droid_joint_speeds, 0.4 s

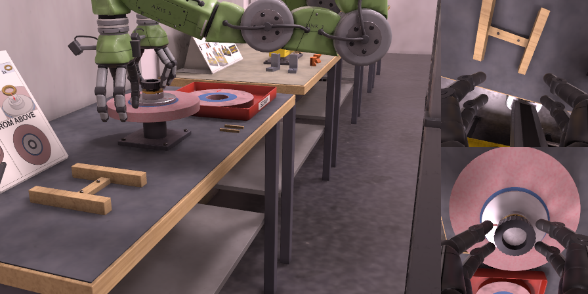R joints -20 48 7 61 110 159 125, 621 1 164, 0 0 -100, 100 9 0, 59, tips 18 -37 146, 18 38 146, -18 38 146, -18 -38 146. L joints 17 -5 91 28 119 150 -151, 514 327 180, 0 0 -100, 29 -96 0, 80, tips 18 48 147, 18 -48 147, -18 -48 147, -18 48 147. Torso joints 753. Base. Camera -47 1185 439, 35 -88 -33, -93 -37 -2

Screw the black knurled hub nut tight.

[0.00, -0.09, 0.19, -0.13, 0.08, -0.09, -1.08, 0.53, 0.000, 0.000, 0.000, 0.000, 0.000, 0.000, 0.000, 0.000, 0.000, 0.000, 0.000, 0.000, 0.00, 0.00, 0.00, 0.00, 0.00, 0.00, 0.00, 0.37, 0.000, 0.000, 0.000, 0.000, 0.000, 0.000, 0.000, 0.000, 0.000, 0.000, 0.000, 0.000, 0.000, 0.000, 0.000, 0.000]
